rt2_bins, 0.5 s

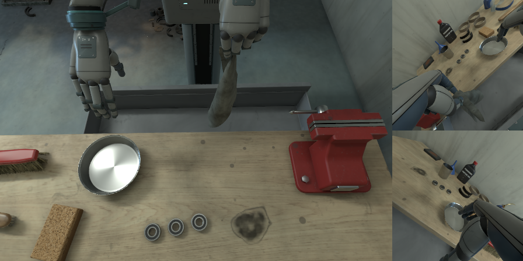R 522 -180 1044, 0 0 -100, 100 0 0, 93, tips 15 -10 122, 21 103 119, 4 105 123, -13 105 119, -28 101 98. L 469 63 1122, -21 1 -98, -98 5 21, 0, tips 17 -48 120, 16 -61 122, 7 -34 71, -8 -29 64, -17 -31 56. Camera 804 21 1438, -43 -5 -90, -3 100 -4

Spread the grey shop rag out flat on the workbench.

0 128 128 128 128 128 128 0 128 128 128 128 128 128 128 128 128 128 128 128 128 128 128 128 128 128 128 128 128 255 128 128 128 128 128 128 128 128 128 128 128 128 128 128 128
